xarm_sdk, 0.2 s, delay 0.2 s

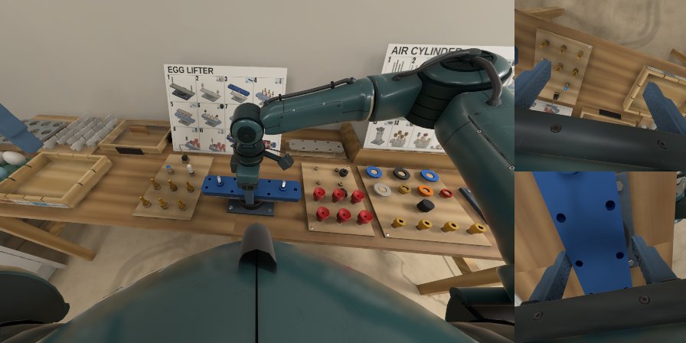R 392 16 62, 1 -1 -100, -99 10 -1, 72. L 294 376 304, 0 0 -100, 0 100 0, 110. Base. Head 0 49. Camera 107 0 455, 66 0 -75, 0 -100 0
right.set_servo_cartesian([392.0, 15.5, 61.5, -179.4, -0.3, -95.7])
right.set_gripper_position(556)
left.set_servo_cartesian([294.2, 376.0, 303.7, -180.0, 0.0, -180.0])
left.set_gripper_position(850)
base.move(0.0, 0.0, 0.0)
head.move(-0.1, 48.7)

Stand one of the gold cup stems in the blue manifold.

right.set_servo_cartesian([392.2, 15.4, 61.7, -179.4, -0.3, -95.8])
left.set_servo_cartesian([298.7, 391.8, 289.7, -177.7, 0.7, -180.2])
